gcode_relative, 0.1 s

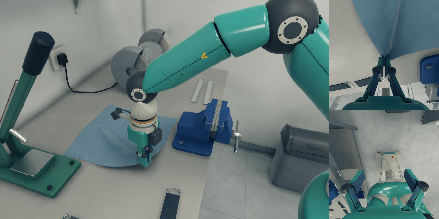R 500 76 1130, 0 0 -100, 0 -100 0, 96. L 3 689 949, 0 0 -100, 95 -31 0, 2. Camera -375 518 1418, 78 24 -58, 31 -95 2

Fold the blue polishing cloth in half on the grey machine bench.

T2 G91 G1 X7.0 Y0.6 Z14.3 A0.1 B0.0 C2.6 S2.6
